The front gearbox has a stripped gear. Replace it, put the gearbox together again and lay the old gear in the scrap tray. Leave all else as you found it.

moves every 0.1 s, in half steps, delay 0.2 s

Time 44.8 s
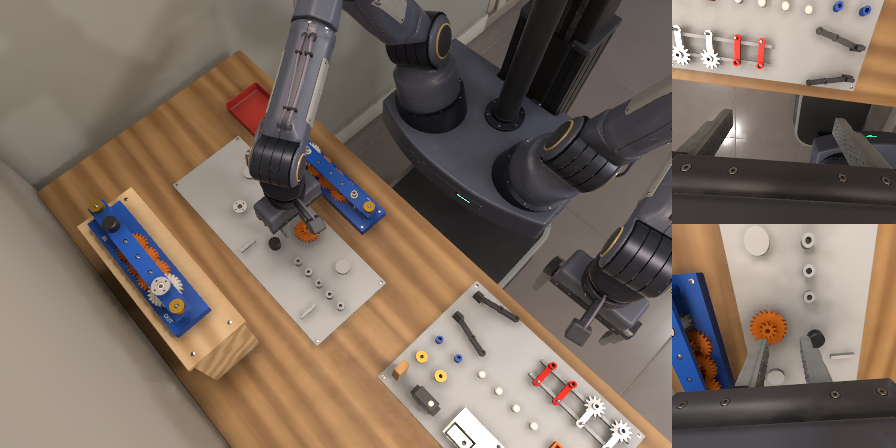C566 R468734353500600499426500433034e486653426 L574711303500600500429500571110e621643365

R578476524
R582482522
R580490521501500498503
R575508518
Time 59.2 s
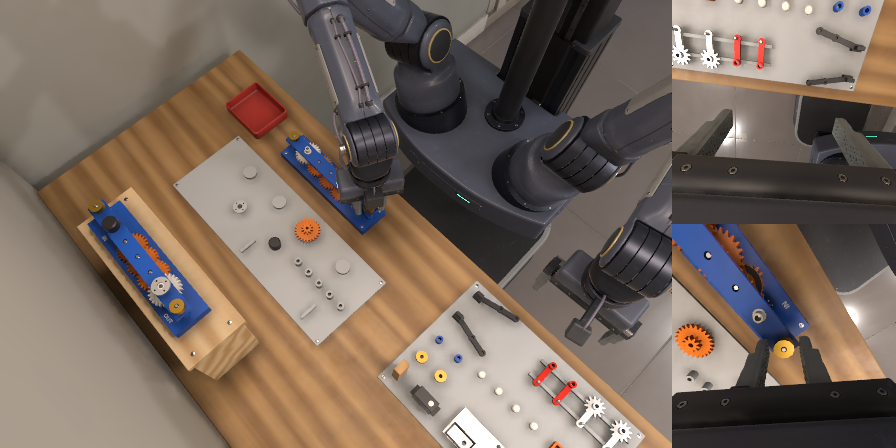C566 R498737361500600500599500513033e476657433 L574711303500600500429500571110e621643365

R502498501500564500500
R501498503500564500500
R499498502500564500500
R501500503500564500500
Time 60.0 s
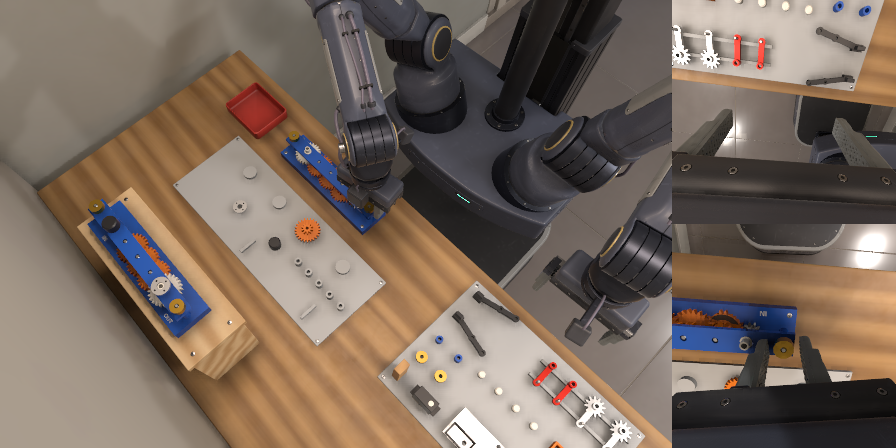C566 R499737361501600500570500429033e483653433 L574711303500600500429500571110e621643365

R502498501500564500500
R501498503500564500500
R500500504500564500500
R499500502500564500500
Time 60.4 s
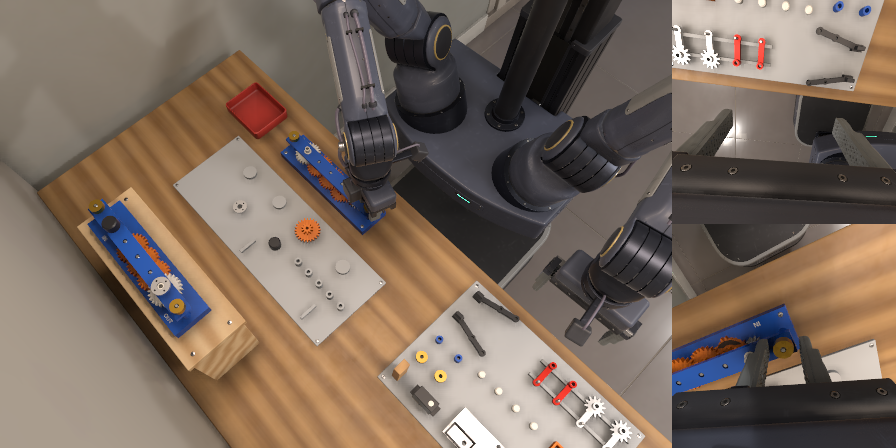C566 R499737360501600500531500405033e486651433 L574711303500600500429500571110e621643365

R502498501500562500500
R500498500500562500500
R501498503500564500500
R501500503500566500500
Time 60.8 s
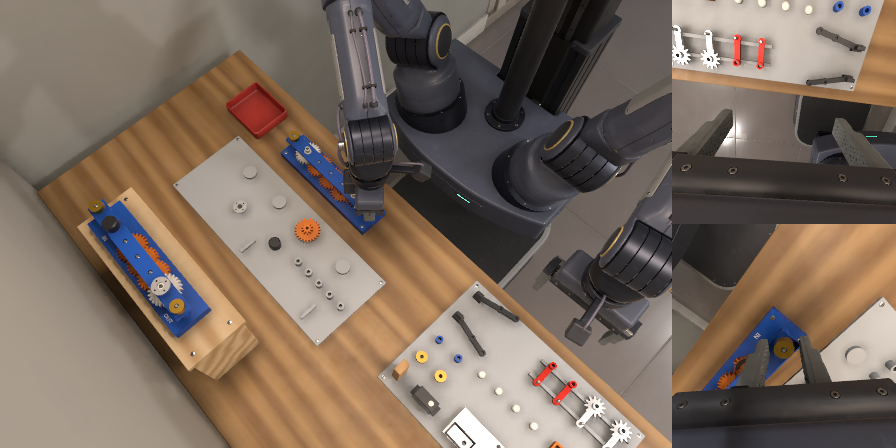C566 R499737361501600500486500401033e488649433 L574711303500600500429500571110e621643365

R501498503500566500500
R499498502500564500500
R499498502500562500500
R501500503500564500500
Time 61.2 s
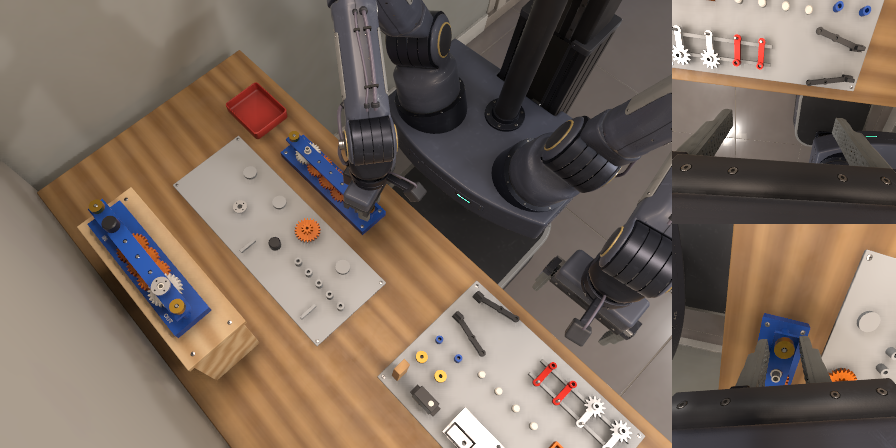C566 R499737361501600499443500418033e491648433 L574711303500600500429500571110e621643365

R502500501500566500500
R502498501501566498500
R499498502501564498500
R499498502500554500500
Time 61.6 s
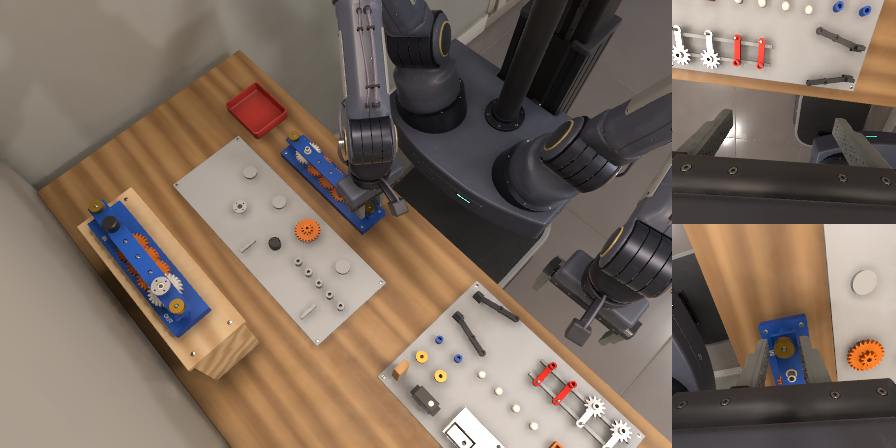C566 R499737360501600499412500453033e494647432 L574711303500600500429500571110e621643365

R501500503500530500500
hold
hold
hold
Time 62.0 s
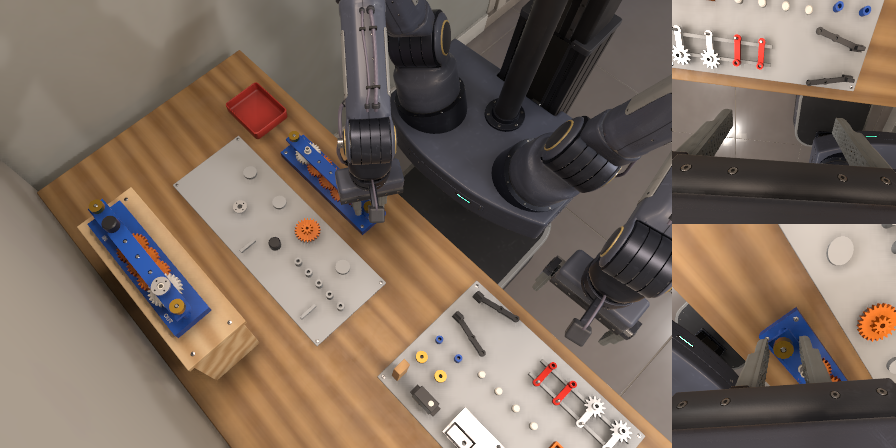C566 R499737360501600500402501482033e495646432 L574711303500600500429500571110e621643365

hold
hold
hold
R501498503499500502497
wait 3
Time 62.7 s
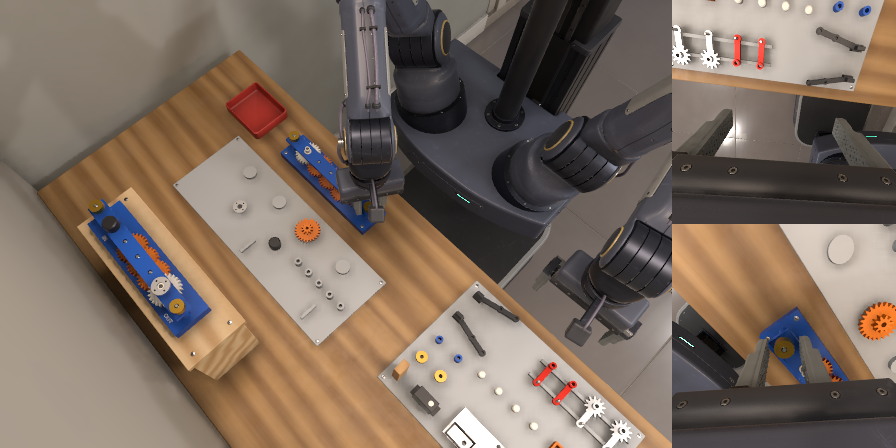C566 R499737361500600499402500482033e495646433 L574711303500600500429500571110e621643365

R499498502500500500497
hold
R502500501500500500497
R502500501
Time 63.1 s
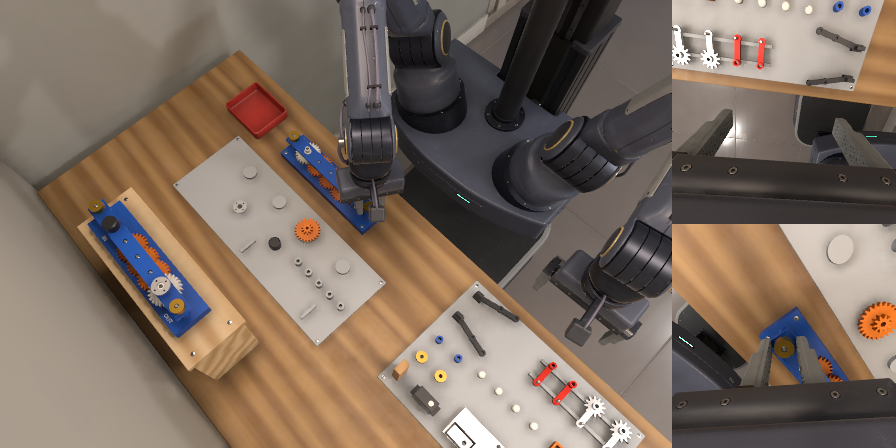C566 R499737361500600499402500482024e495646433 L574711303500600500429500571110e621643365

R501500503500500500497
hold
R501498503498500499497
hold
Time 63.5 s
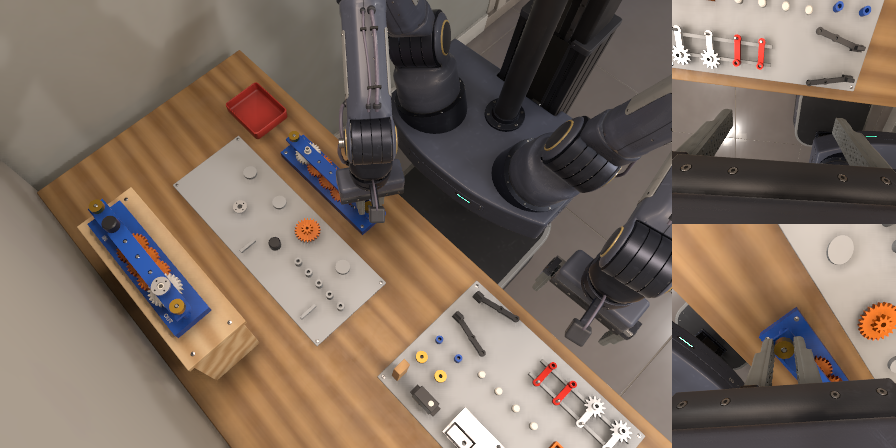C566 R499737361500600499402500482021e495646432 L574711303500600500429500571110e621643365

R501498503500500500497
hold
hold
hold
R501498503500500500497
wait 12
R502498501500488500500
R502498501500456500500
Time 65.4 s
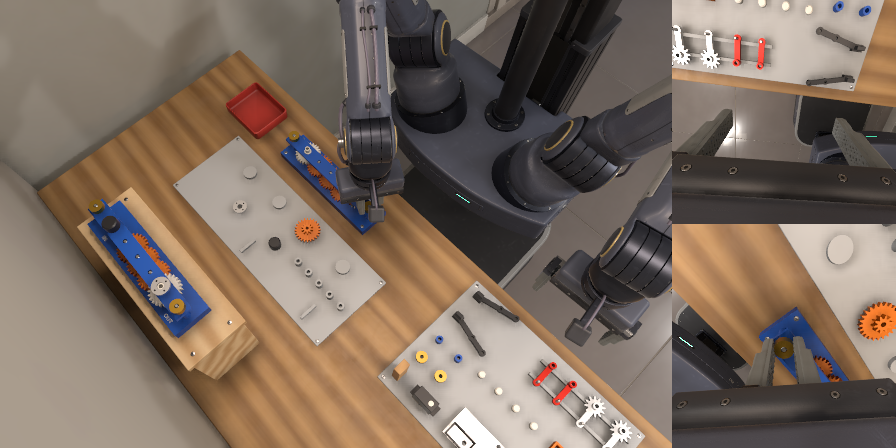C566 R499737361501600499402500482020e495646433 L574711303500600500429500571110e621643365

R502498501500430500500
R501498503500418500500
R499498502500418500500
R499498502500418500500
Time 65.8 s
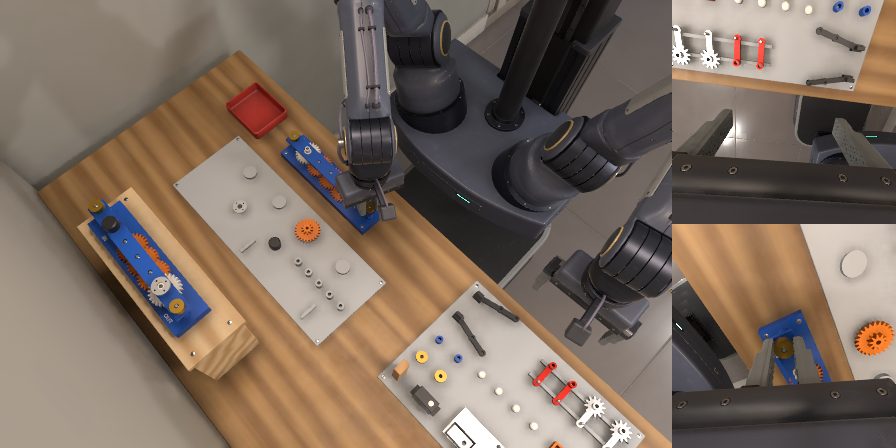C566 R499737361501600499418500443020e493647433 L574711303500600500429500571110e621643365

R499498502498416499500
R499498502498416499500
R499498502499418502500
R499498502499418502500
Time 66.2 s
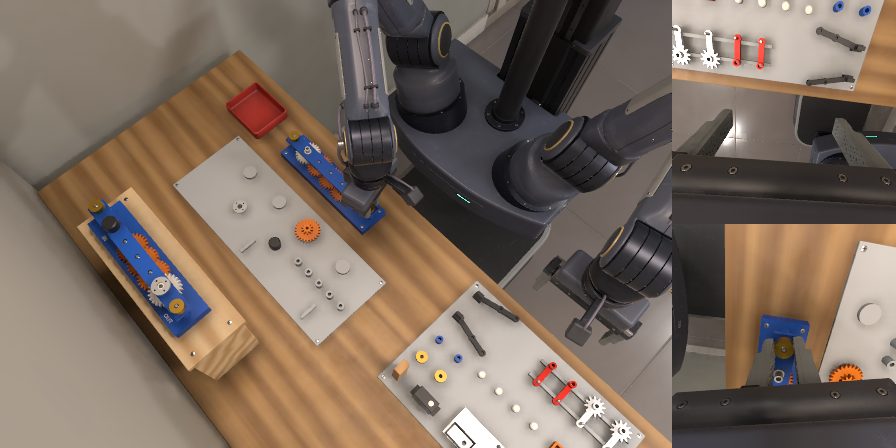C566 R499737361501600500458500409020e489649433 L574711303500600500429500571110e621643365

R499498502499418502500
R500498500500418500500
R500498500498418499500
R502498501498418499500
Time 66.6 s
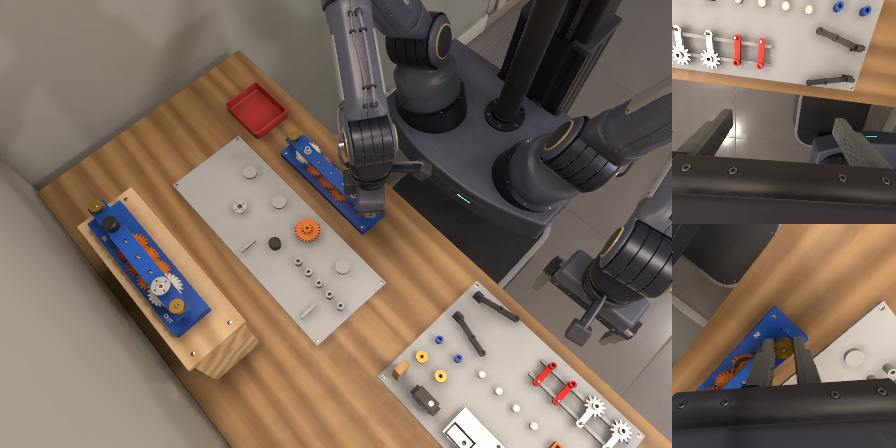C566 R499737361501600500516500401020e486651433 L574711303500600500429500571110e621643365

R501498503497416501500
R501498503499418502500
R501498503499418502500
R502498501500416500500
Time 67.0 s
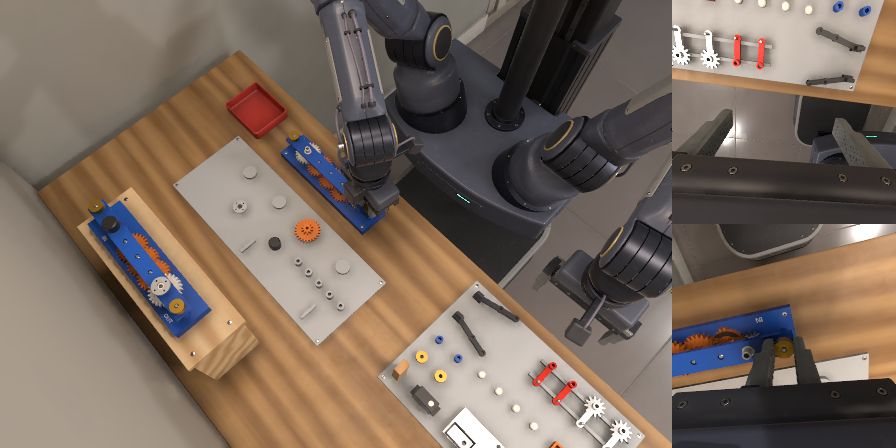C566 R499737361501600500569499427020e482653433 L574711303500600500429500571110e621643365

R502498501500416500500
R502498501498416499500
R502498501498416499500
R501498503500430500500
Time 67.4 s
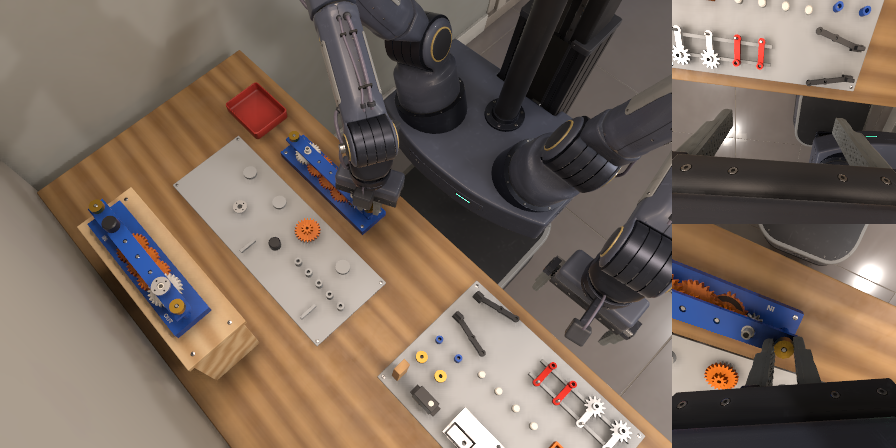C566 R499737361500600500598500479020e478656433 L574711303500600500429500571110e621643365

R501498503500460500500
hold
hold
R501498503500500500500
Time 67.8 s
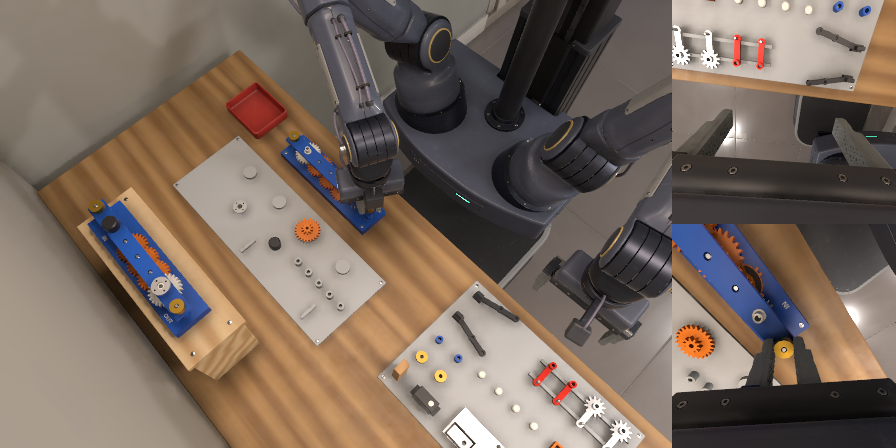C566 R499737361500600500598500519020e476657433 L574711303500600500429500571110e621643365

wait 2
R501496503e491506499
hold
R501498503
hold
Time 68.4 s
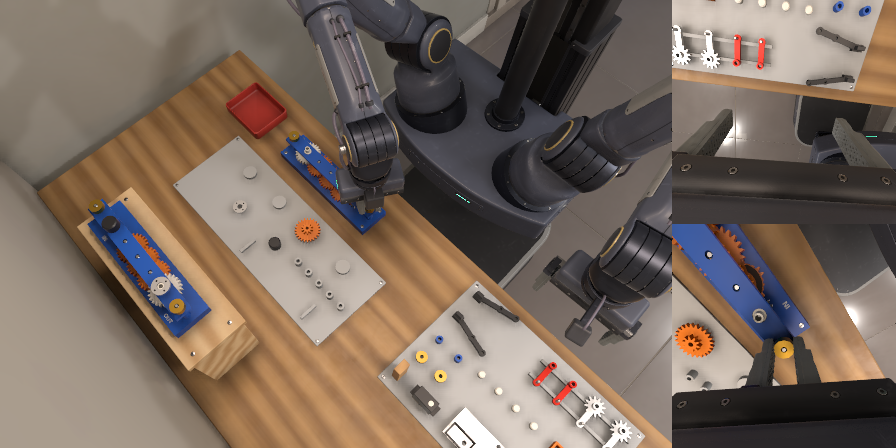C566 R499737361500600500598500519020e475658433 L574711303500600500429500571110e621643365

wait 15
R501498503500500500513
hold
hold
hold
hold
hold
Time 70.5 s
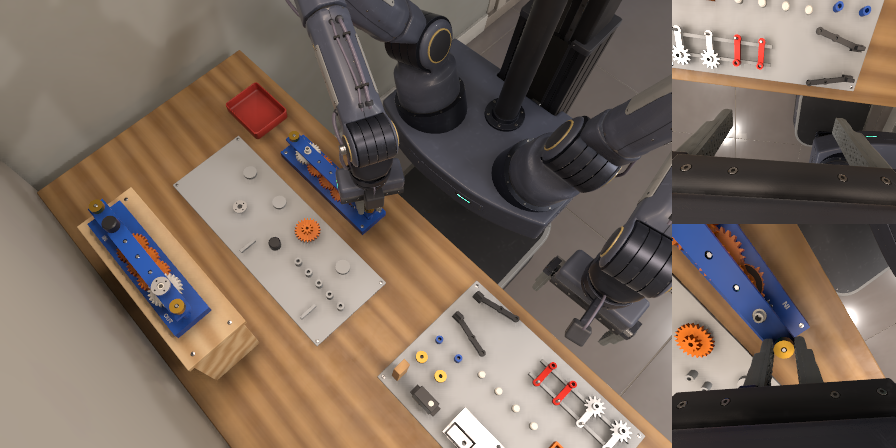C566 R499736361500600500598500519033e475658433 L574711303500600500429500571110e621643365

hold
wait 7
R500500500500514500500
R500500500500538500500
R501498503500556500500
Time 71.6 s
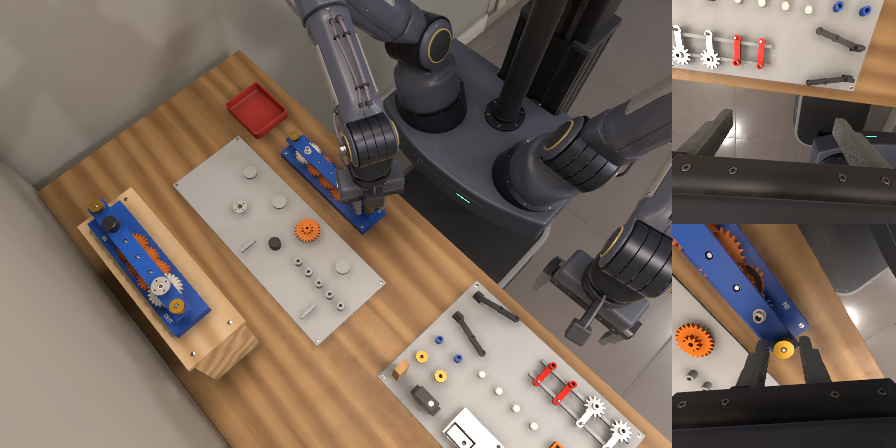C566 R499737361500600500599500515033e475658433 L574711303500600500429500571110e621643365

R501498503500564500500
R502498501500566500500
R500498500500564500500
R501498503500562500500
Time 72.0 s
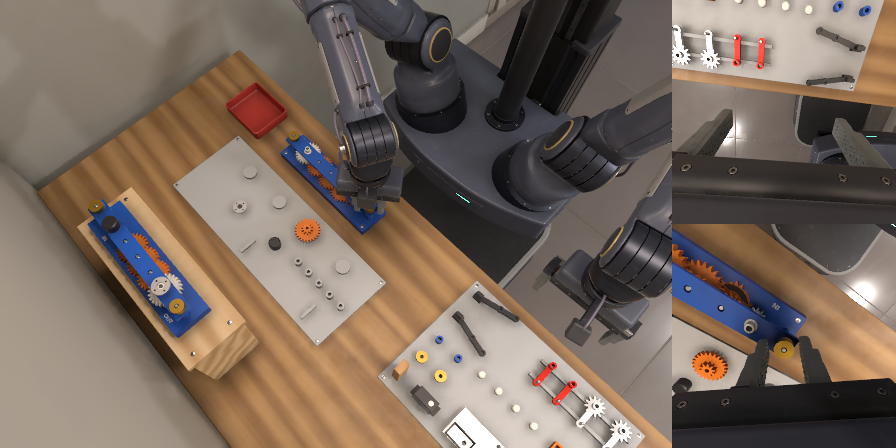C566 R499737361500600501596500472033e478656433 L574711303500600500429500571110e621643365

R501500503500564500500
R501500503500566500500
R501498503500564500500
R501498503500564500500
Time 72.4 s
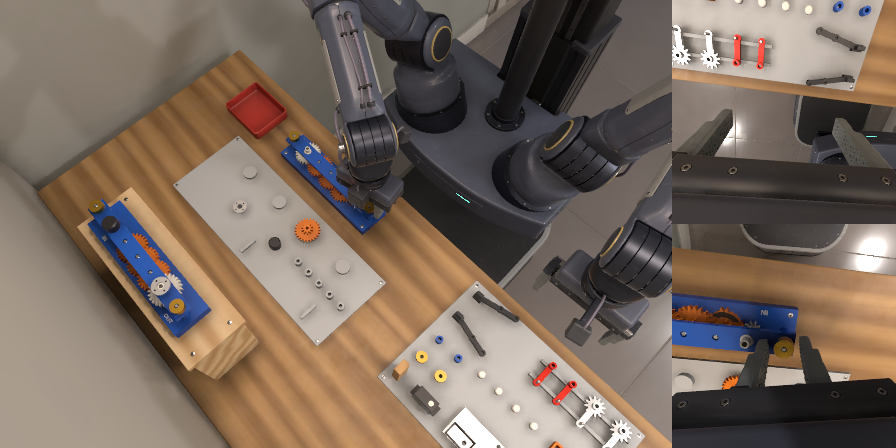C566 R499737361501600500569500428033e481653433 L574711303500600500429500571110e621643365

R502498501500564500500
R502500501500562500500
R501498503500564500500
R501498503500566500500
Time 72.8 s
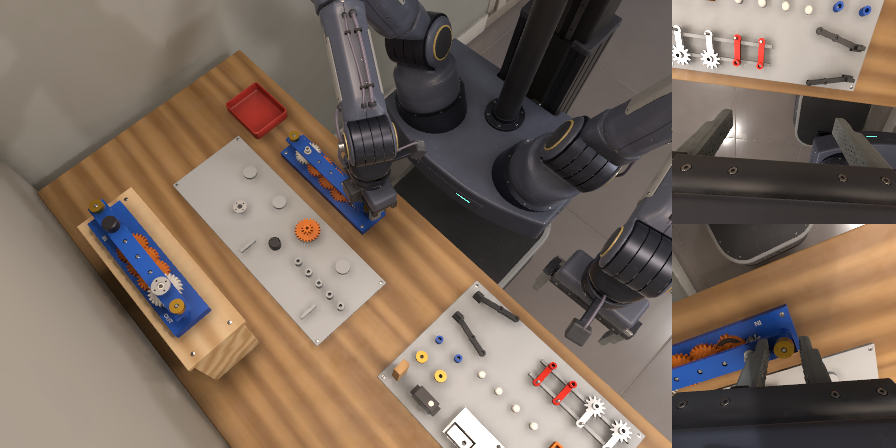C566 R499737360501600500535500407033e484652433 L574711303500600500429500571110e621643365

R501498503500564500500
R501500503500564500500
R499500502500564500500
R499498502500564500500
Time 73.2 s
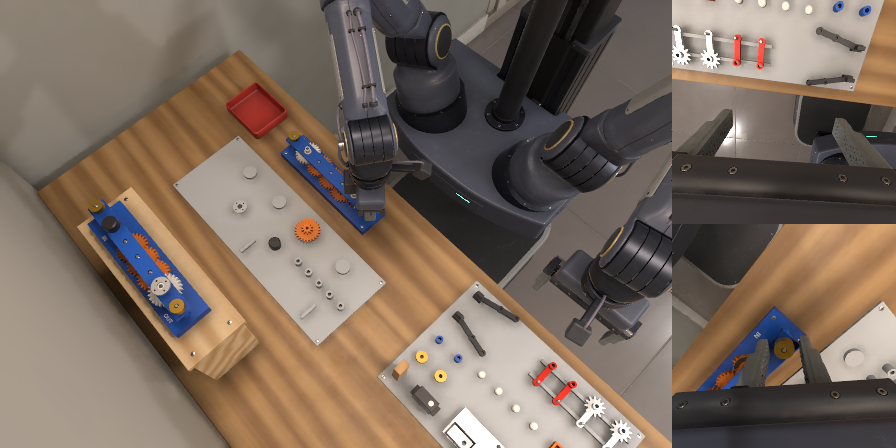C566 R499737361501600500489500401033e487650433 L574711303500600500429500571110e621643365

R501498503500564500500
R501498503500564500500
R501500503500564500500
R499498502500564500500
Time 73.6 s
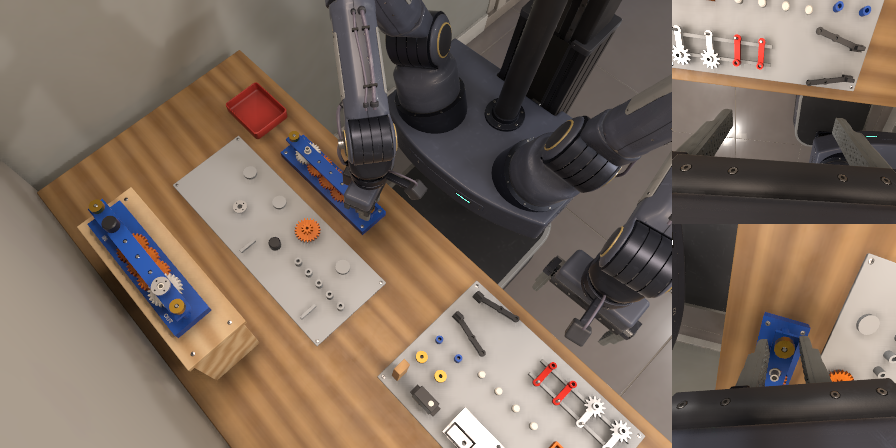C566 R499737361501600499446500416033e490648433 L574711303500600500429500571110e621643365

R499498502500564500500
R500498500500564500500
R502500501500564500500
R502500501500564500500
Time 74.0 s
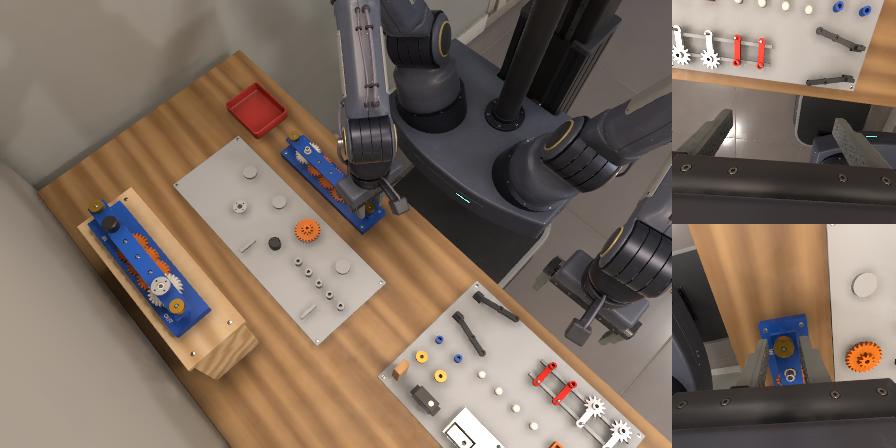C566 R499736361501600499414500449033e493647433 L574711303500600500429500571110e621643365

R501500503500550500500
R501498503500526500500
hold
hold
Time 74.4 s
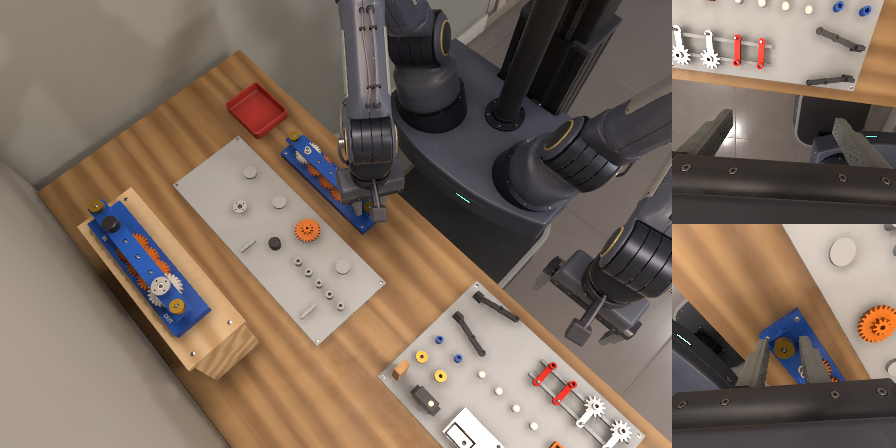C566 R499737361500600499402500482033e495646433 L574711303500600500429500571110e621643365

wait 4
R499500502498500499497
hold
hold
R501498503
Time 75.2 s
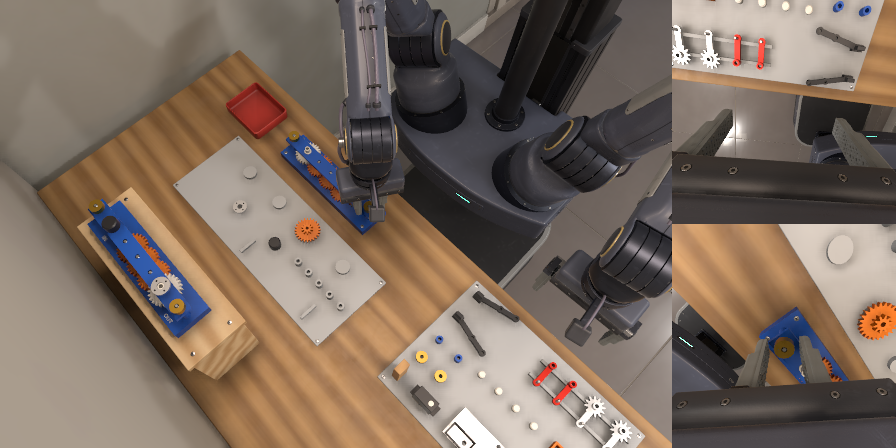C566 R499737360501600499402500482033e495646433 L574711303500600500429500571110e621643365

R501498503500500500497
hold
R501500503500500500497
hold
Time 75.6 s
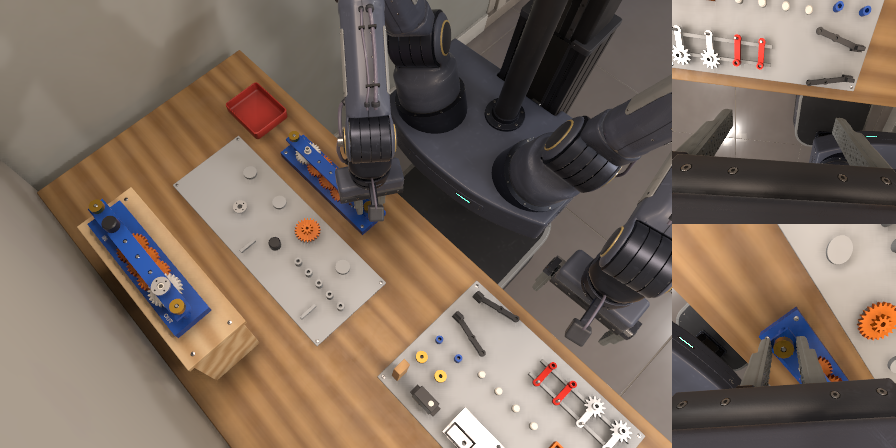C566 R499737361501600499402501482027e495646433 L574711303500600500429500571110e621643365

R499498502500500500497
R500498500
R502498501500500500497
hold
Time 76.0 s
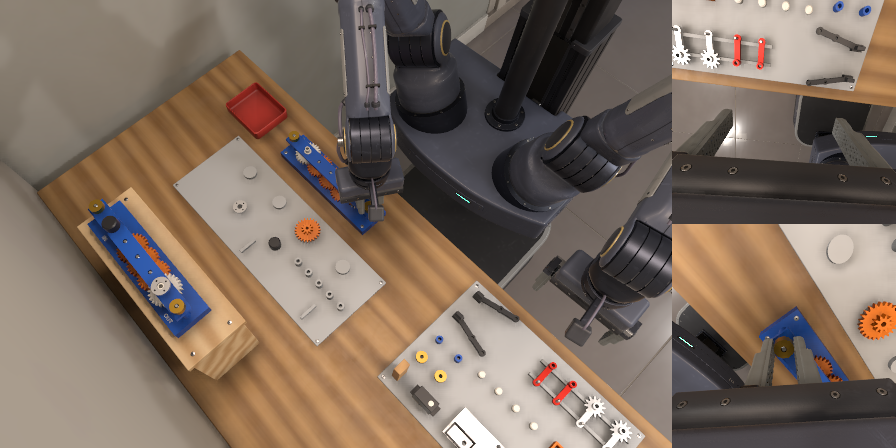C566 R499737361501600499402501482020e495646433 L574711303500600500429500571110e621643365

R501498503500500500497
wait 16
R501498503500486500500
R501498503500462500500
R499498502500442500500
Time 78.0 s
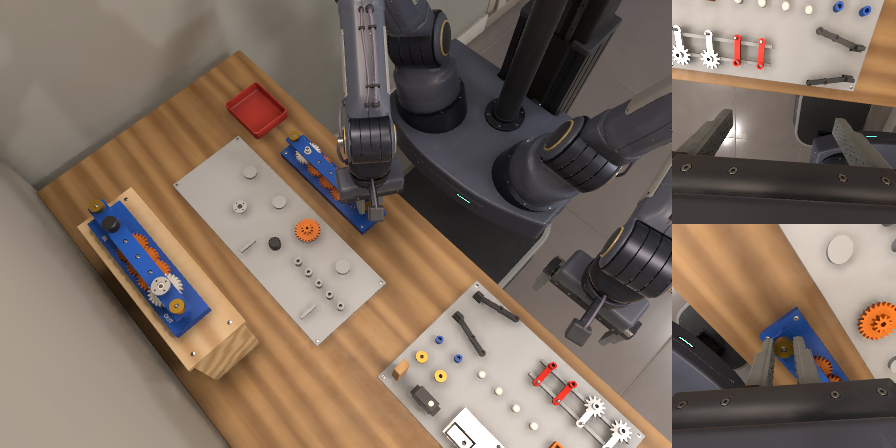C566 R499737361501600499403501475020e494646433 L574711303500600500429500571110e621643365

R499498502500450500500
R499498502500474500500
hold
hold
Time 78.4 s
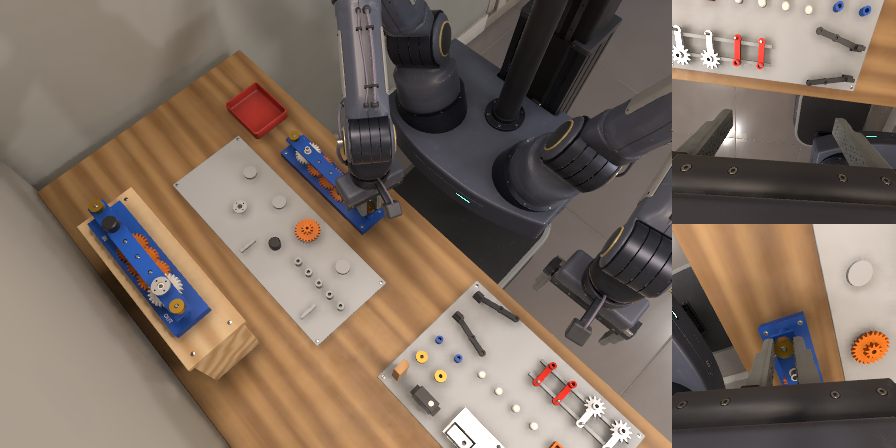C566 R499737361501600499414501449020e493647433 L574711303500600500429500571110e621643365

hold
hold
hold
R501496503
hold
R501498503
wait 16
R501498503500500500513
hold
hold
hold
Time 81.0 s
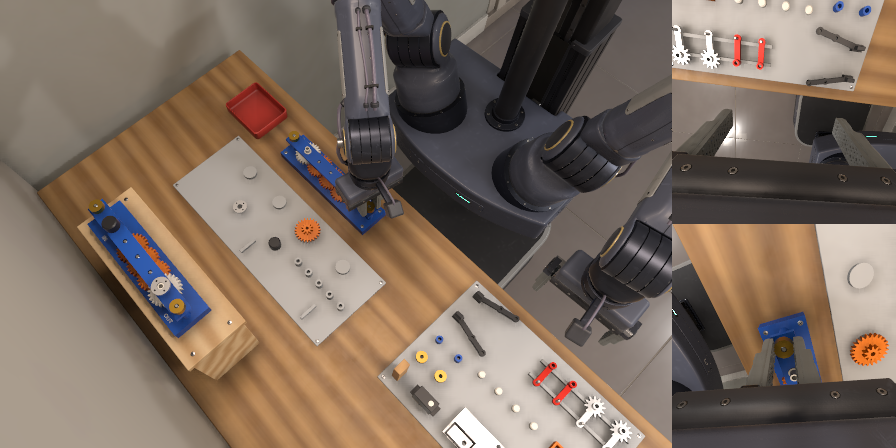C566 R499737361501600499414501449020e493647433 L574711303500600500429500571110e621643365

hold
hold
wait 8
R499500502500542500497
R499500502500584500507
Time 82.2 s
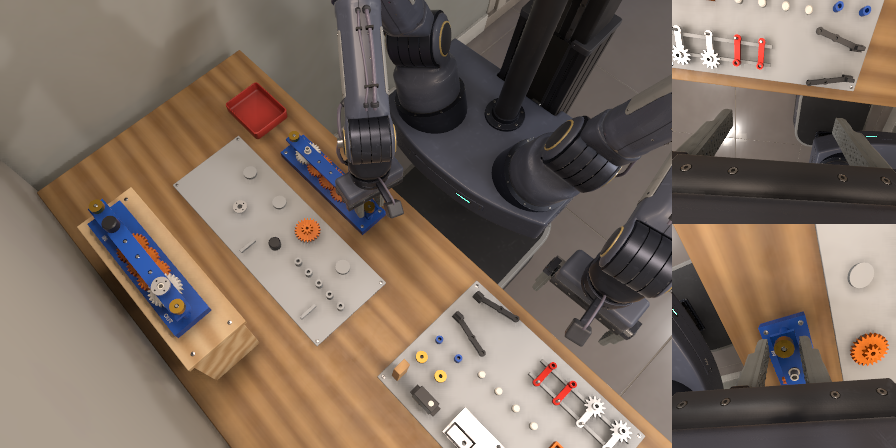C566 R499736361501600499414501449033e493647433 L574711303500600500429500571110e621643365

R502498501500604500500
R502498501501606498500
R501500503501604498500
R501500503500602500500
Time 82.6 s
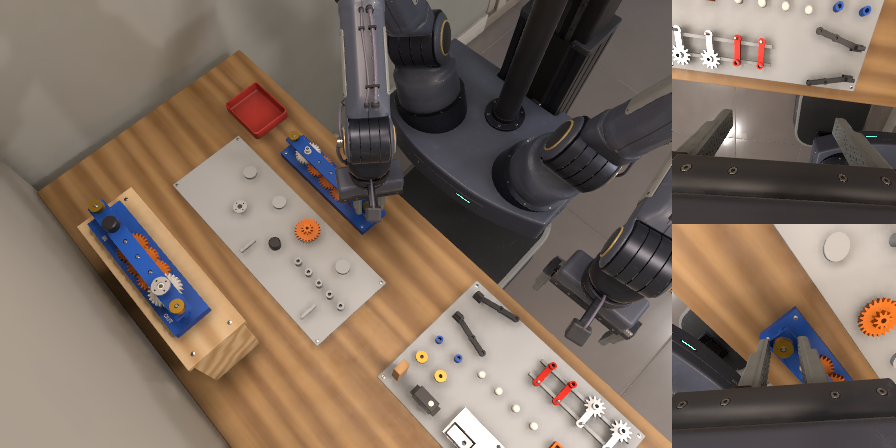C566 R499736361501600499400501504030e496646432 L574711303500600500429500571110e621643365

R501498503500604500500
R501498503500606500500
R499498502501606498500
R501498503501606498500
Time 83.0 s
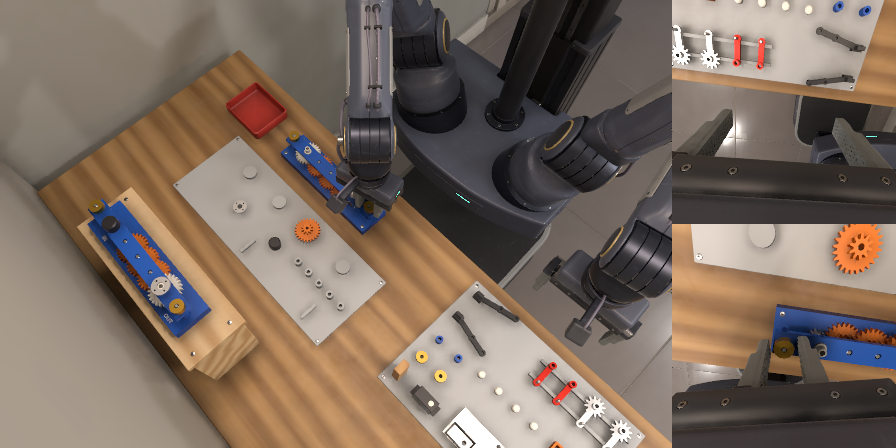C566 R499737361501600499430501571030e501644432 L574711303500600500429500571110e621643365

R501498503501606498500
R501500503502604501500
R499500502502604501500
R500498500500604500500
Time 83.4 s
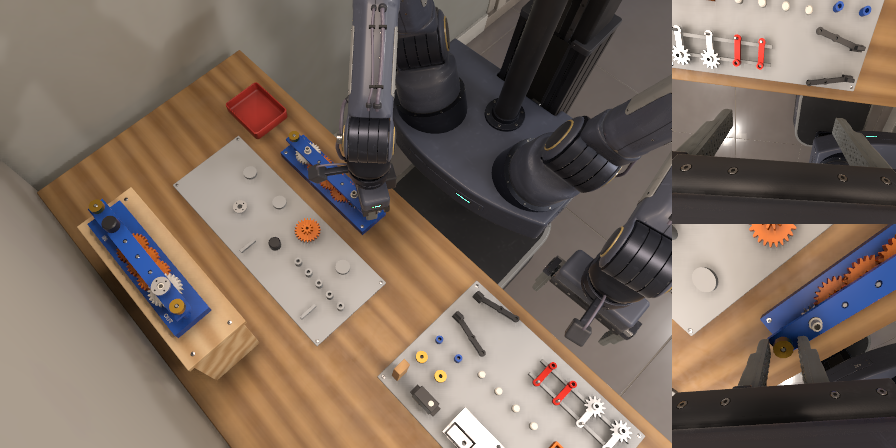C566 R499736361501600499498501600030e505643431 L574711303500600500429500571110e621643365

R500498500500606500500
R501498503500598500500
R501500503500562500500
R501500503500524500500
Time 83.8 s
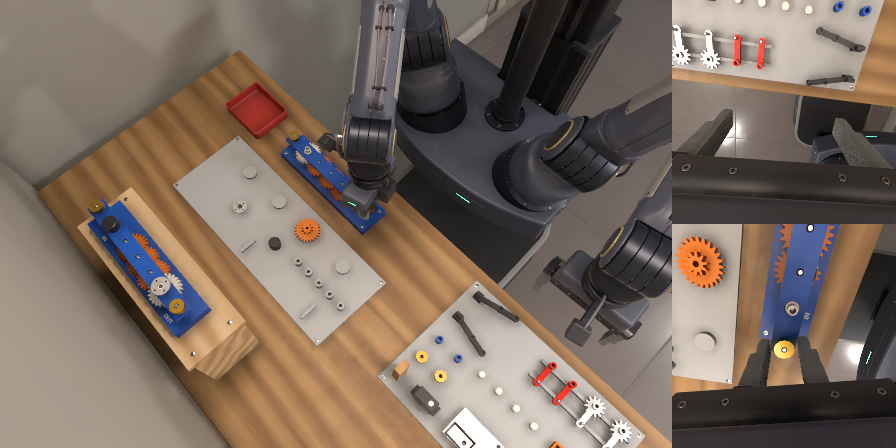C566 R499737361500600500567500574030e510642430 L574711303500600500429500571110e621643365

hold
hold
R501498503500500500487
hold
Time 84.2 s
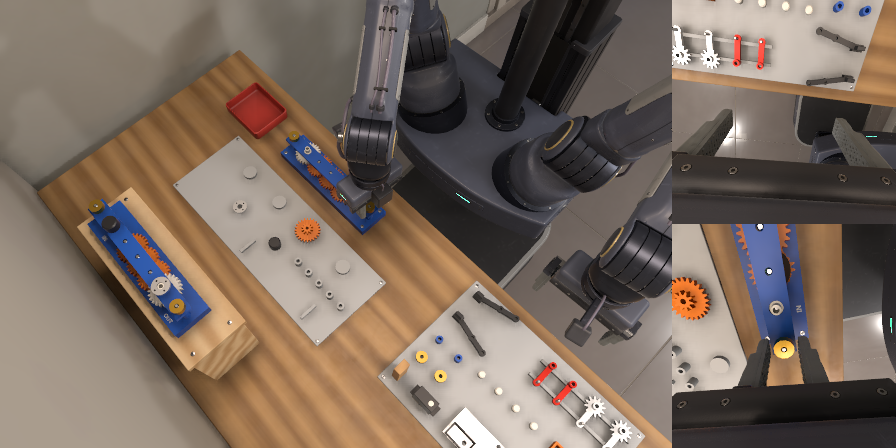C566 R499737361500600500580500560030e511642430 L574711303500600500429500571110e621643365

hold
hold
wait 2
R501498503500492500500
R501498503498454499500
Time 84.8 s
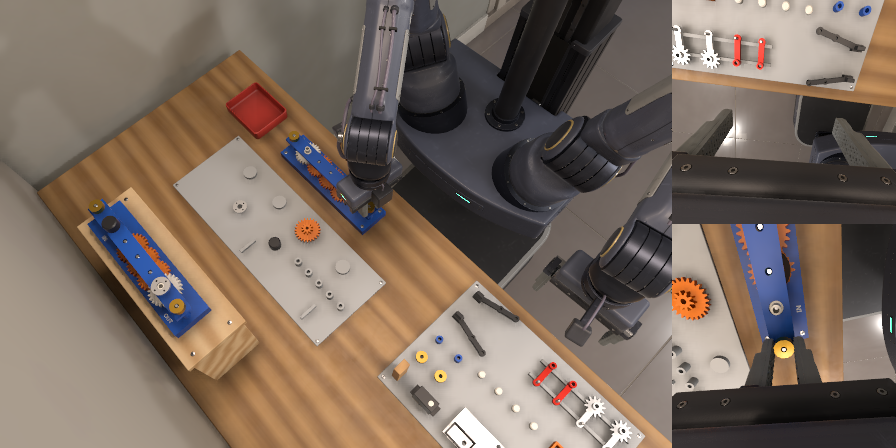C566 R499737361500600500580500560020e511642430 L574711303500600500429500571110e621643365

R501498503498414499500
R501498503500394500500
R501498503499388502500
R501498503497390501500
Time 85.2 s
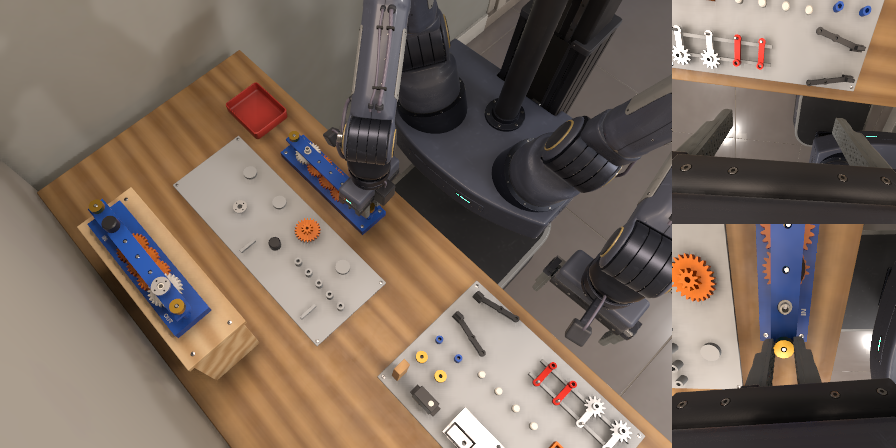C566 R499737361501600500549500587020e507643430 L574711303500600500429500571110e621643365

R501498503498386499500
R499498502500386500500
R499498502499388502500
R499498502497390501500
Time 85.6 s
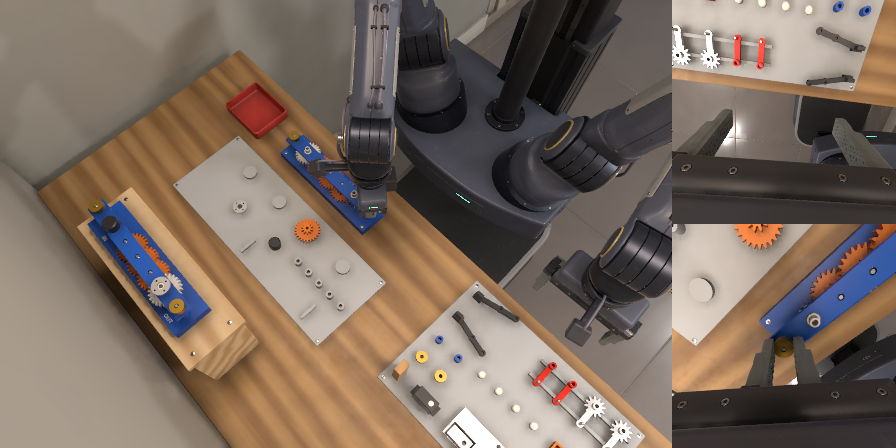C566 R499736361501600500471501596020e502644431 L574711303500600500429500571110e621643365

R499496502498388499500
R499496502500388500500
R499496502497388501500
R499496502497388501500
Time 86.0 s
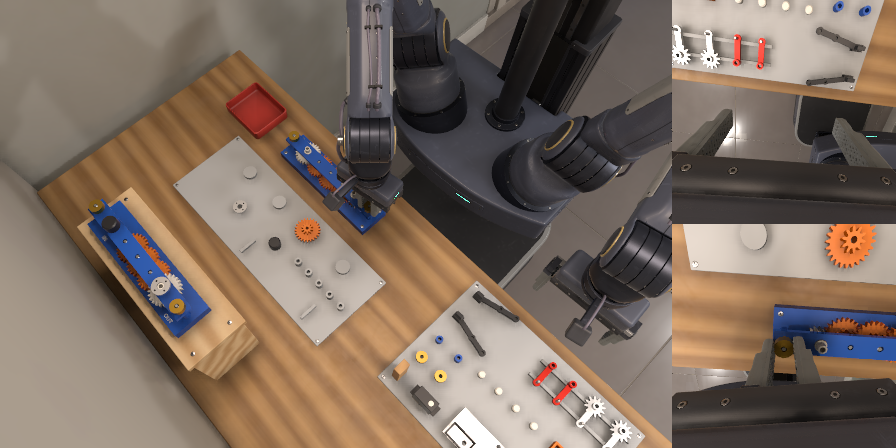C566 R499736361501600500411501546020e498645432 L574711303500600500429500571110e621643365

R500496500497390501500
R500496500499388502500
R502496501497388501500
R502496501497390501500
